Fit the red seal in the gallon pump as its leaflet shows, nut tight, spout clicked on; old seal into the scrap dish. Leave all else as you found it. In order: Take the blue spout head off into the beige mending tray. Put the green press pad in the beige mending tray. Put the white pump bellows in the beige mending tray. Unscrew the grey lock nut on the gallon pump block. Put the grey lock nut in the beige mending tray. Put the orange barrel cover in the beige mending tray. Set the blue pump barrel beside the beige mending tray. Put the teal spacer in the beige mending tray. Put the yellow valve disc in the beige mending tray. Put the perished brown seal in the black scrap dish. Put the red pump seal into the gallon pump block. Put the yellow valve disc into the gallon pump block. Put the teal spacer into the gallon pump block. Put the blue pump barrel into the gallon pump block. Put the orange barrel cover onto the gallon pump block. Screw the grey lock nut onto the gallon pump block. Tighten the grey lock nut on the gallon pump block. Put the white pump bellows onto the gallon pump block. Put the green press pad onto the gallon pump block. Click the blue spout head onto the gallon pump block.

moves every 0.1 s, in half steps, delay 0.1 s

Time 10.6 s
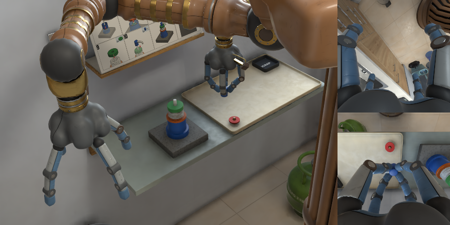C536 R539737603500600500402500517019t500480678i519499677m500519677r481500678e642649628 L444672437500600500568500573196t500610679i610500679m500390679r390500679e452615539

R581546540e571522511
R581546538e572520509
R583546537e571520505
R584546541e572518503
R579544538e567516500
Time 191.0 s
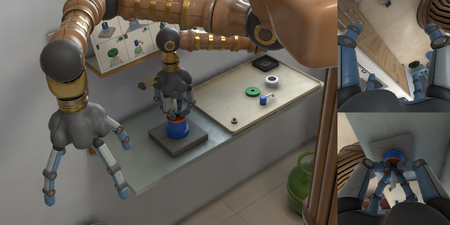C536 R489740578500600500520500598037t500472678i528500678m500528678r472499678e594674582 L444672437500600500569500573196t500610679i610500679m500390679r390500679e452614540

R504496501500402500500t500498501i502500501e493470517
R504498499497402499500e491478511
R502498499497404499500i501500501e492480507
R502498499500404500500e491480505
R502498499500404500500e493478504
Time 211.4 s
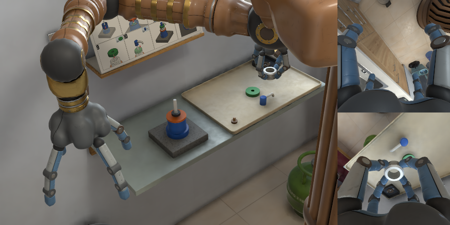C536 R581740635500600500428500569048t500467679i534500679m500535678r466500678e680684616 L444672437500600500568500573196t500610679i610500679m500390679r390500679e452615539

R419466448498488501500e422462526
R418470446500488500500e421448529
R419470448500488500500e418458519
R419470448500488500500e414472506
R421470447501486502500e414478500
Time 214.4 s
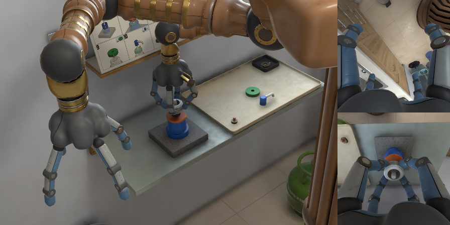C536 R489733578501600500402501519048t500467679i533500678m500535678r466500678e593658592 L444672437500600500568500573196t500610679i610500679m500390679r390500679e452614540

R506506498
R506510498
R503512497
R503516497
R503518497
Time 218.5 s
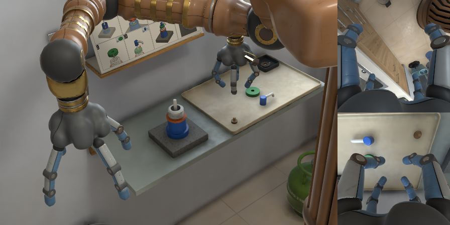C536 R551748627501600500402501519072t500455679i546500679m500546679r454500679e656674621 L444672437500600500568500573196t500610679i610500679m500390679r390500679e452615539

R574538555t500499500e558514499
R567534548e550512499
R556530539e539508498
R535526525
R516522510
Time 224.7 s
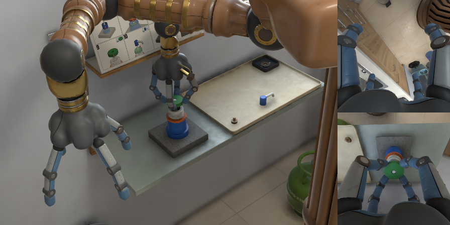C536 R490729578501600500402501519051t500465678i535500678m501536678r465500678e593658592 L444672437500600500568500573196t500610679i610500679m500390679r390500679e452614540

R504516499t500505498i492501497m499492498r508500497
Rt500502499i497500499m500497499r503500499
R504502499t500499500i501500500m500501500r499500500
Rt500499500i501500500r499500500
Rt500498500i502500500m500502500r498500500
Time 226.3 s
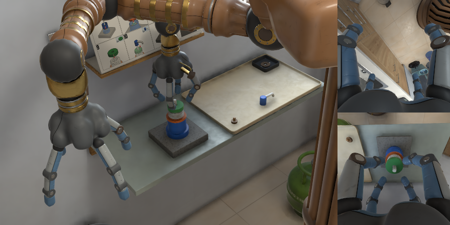C536 R491721579501600500402501519071t500455678i546500679m500545678r454500678e595654596 L444672437500600500568500573196t500610679i610500679m500390679r390500679e452614540

R568474531i499500500m500499500r501500500e551504549
R583502539i499500500r501500500e567518553
R588520542t500503499i495500499m500495499r505500499e573530546
R590532541t500503501i497500501m500497501r503500501e577536539
R590538541t500501500i498500500m500498500r502500500e578536534
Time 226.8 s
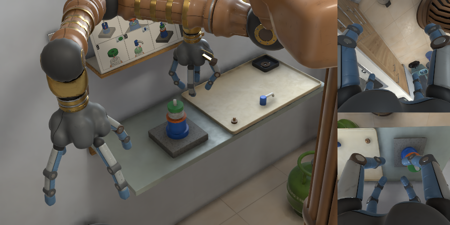C536 R513722589500600500402500519064t500458678i541500678m500541678r459500678e615661611 L444672438500600500568500573196t500610679i610500679m500390679r390500679e452614540

R588540542t500499501i500500501m500501501r500500501e578534530
R588542542t500504500i496500500m500496500r504500500e579534526
R588542540e580532521
R587542538t500505500i495500500m500496500r505500500e581530517
R586540540t500501500i498500500m500499500r501500500e579528513
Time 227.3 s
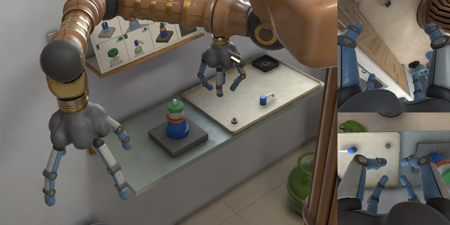C536 R537734601500600500402500519057t500462679i538500679m500538678r462500679e640671618 L444672437500600500568500573196t500610679i610500679m500390679r390500679e452614539

R586538540t500504499i494500498m500494498r506500498e580526508
R586538540t500504500i497500500m500496500r503500500e581522506
R586540542t500502499i497500499m500497499r503500499e581520504
R588540540t500500501i501500501m500501501r499500501e582520500
R585538538t500501501i500500501m500500501r500500501e579516498
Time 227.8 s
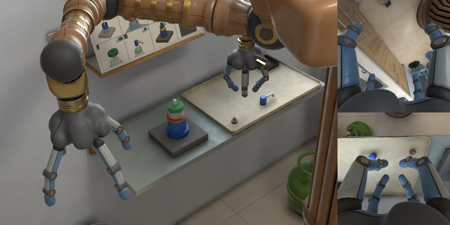C536 R560745613500600500402500519049t500465678i534500678m500534678r466500678e665678620 L444672437500600500568500573196t500610679i610500679m500390679r390500679e452615539

R580536536t500502499i497500499m500497499r503500499
R568532529t500502500i499500500m500499500r501500500
R541526519t500501500i499500500r501500500
R519522507t500503499i496500499m500496499r504500499
R506512500t500502501i498500501m500498501r502500501
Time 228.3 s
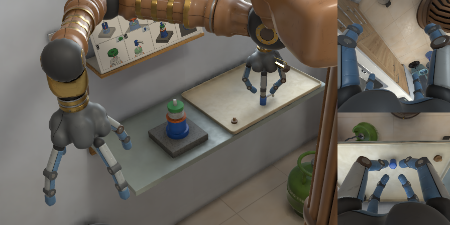C536 R575754620501600500402501519045t500468678i532500678m500532678r468500678e679681618 L444672437500600500568500573196t500610679i610500679m500390679r390500679e452615539

Rt500502499i497500499m500498499r503500499
Rt500500501i500500501m500501501r500500501
Rm500500501
R502500499i501500501
R502508499
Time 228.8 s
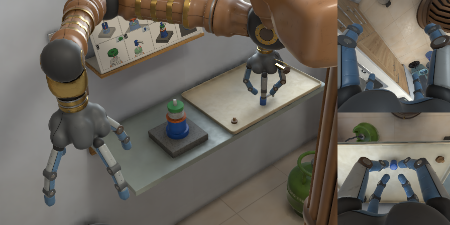C536 R575754620501600500402501519043t500469679i531500679m500531679r469500679e679682618 L444672437500600500568500573196t500610679i610500679m500390679r390500679e452615539

R502516499
R502524499
R502530499
R502524499e497504497
R502516499t500503500i497500500m500497500r503500500
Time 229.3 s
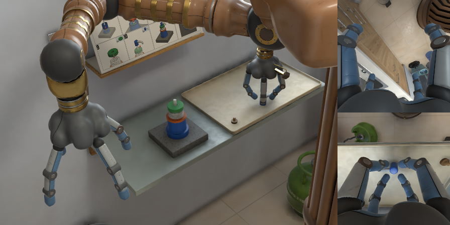C536 R575761621501600500402501519042t500469679i531500679m500531679r469500679e678684616 L444672437500600500568500573196t500610679i610500679m500390679r390500679e452615539

R502508499t500509500i491500500m500491500r509500500
R503504497t500513500i488500500m500487500r512500500
Rt500504498i494500497m500493497r506500497
Rt500502499i498500499m500497499r502500499
Rt500504499i496500499m500495498r504500499
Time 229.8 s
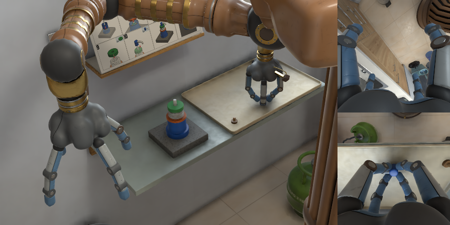C536 R575763620501600500402501519024t500478678i522500678m500522678r478500678e678684616 L444672437500600500568500573196t500610679i610500679m500390679r390500679e452615539

Rt500510497i487500495m500487495r512500495
R502496499t500515493i480500490m500479489r520500490
R499488498t500516491i478500487m500477486r522500487
R494476495r521500488
R474466485
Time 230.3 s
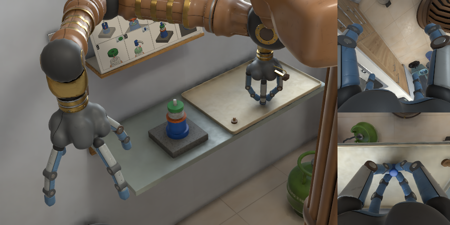C536 R574760620501600500402501519019t500481679i519500678m500520678r481500678e678683617 L444672437500600500568500573196t500610679i610500679m500390679r390500679e452615539

R450460474m500478487
R434458464e430482511
R427454462e421478510
R425452461e418478505
R425452461e416476501
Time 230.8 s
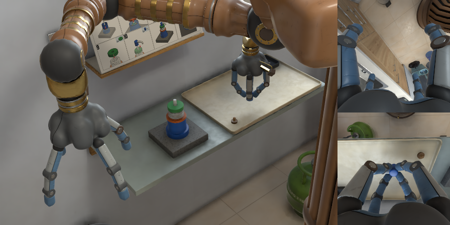C536 R556748611501600500402501519019t500481679i519500678m500520678r480500678e659679619 L444672437500600500568500573196t500610679i610500679m500390679r390500679e452615539

R425450461e418476498
R424450459e417474495
R425450461e415470491
R423450461e415468489
R423450461e416468484
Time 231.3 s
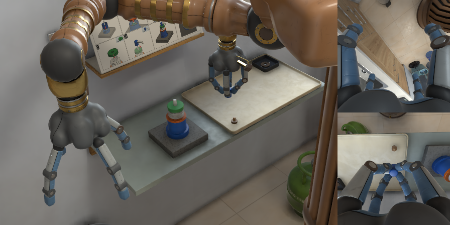C536 R534735600502600500402502519019t500481679i519500678m501520678r480500678e636671617 L444672437500600500568500573196t500610679i610500679m500390679r390500679e452615539

R425448461e416466480
R425448461e417462476
R424452459e418462471
R422452459e418462465
R422456459e418460459
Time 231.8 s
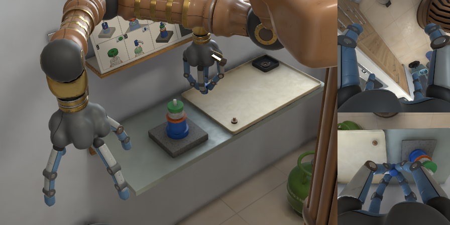C536 R514723590502600500402502519019t500481679i519500678m501520678r480500678e618662612 L444672437500600500568500573196t500610679i610500679m500390679r390500679e452614539

R420462458e416460453
R419472456e418464446
R429484461
R445496471
R469510482
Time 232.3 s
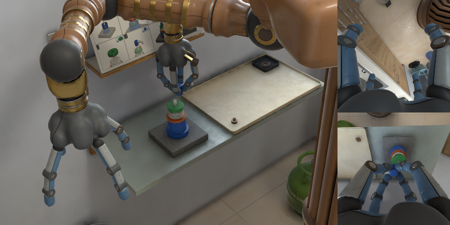C536 R492715579502600500402502519019t500481679i519500678m501520678r480500678e596652598 L444672437500600500568500573196t500610679i610500679m500390679r390500679e452614540

R491514492
R502510499
hold
hold
hold
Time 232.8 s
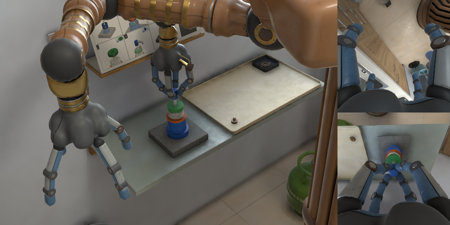C536 R489718578501600500402501519019t500481679i519500678m501520678r480500678e592652594 L444672438500600500568500573196t500610679i610500679m500390679r390500679e452614540

Ri479501488m499478487
hold
R504500499
R506504498
R505508496
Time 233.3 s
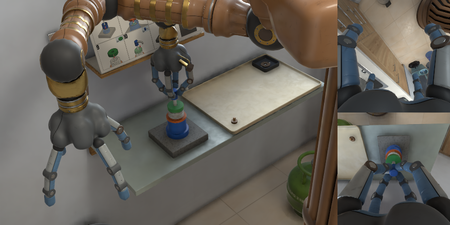C536 R490719578501600500402501519019t500481679i519500678m500520678r480500678e593653594 L444672437500600500568500573196t500610679i610500679m500390679r390500679e452614540

R503512497
R503510497
R504504499
hold
hold
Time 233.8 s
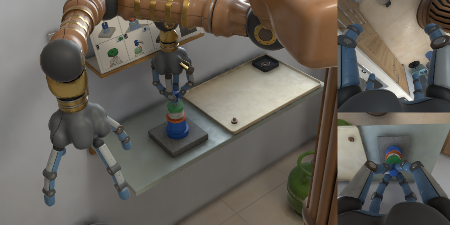C536 R490721578501600500402501519019t500481679i519500678m500520678r480500678e593654594 L444672437500600500568500573196t500610679i610500679m500390679r390500679e452614540

R501506497
R501514497
R501518497
R501520497
R503520497
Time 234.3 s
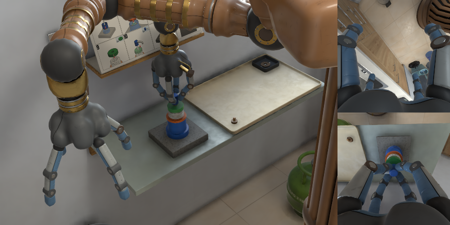C536 R489724578501600500402501519019t500481678i519500678m500520678r480500678e593656593 L444672437500600500568500573196t500610679i610500679m500390679r390500679e452614540

R503522497
R501520497
hold
hold
R501502497
R501494497e496490499
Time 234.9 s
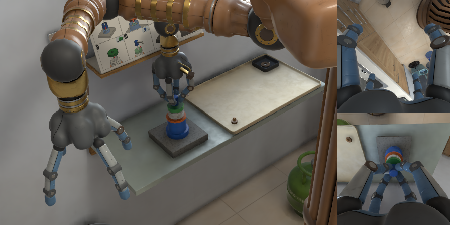C536 R490725578501600500402501519019t500481678i519500678m500520678r480500678e592656593 L444672437500600500568500573196t500610679i610500679m500390679r390500679e452615540

R501492497
hold
hold
hold
R501496497t500511494i484500491m500483491r516500491
